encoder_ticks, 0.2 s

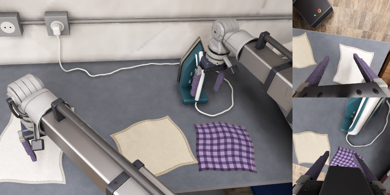R joints 25 72 87 3 -90 6, 561 -400 1002, 2 4 -100, -52 -85 -4, 80. L joints -6 144 175 2 -91 -26, 763 91 1002, -2 -4 -100, 52 85 -4, 80. Torso joints 750. Camera 313 310 1706, 39 -57 -73, -79 -61 6
2336,72,87,2077,1027,2119,80,1985,144,175,2073,1017,1752,80,750

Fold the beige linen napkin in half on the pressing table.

2325,69,84,2086,1027,2238,80,1966,141,172,2083,1015,1663,80,750
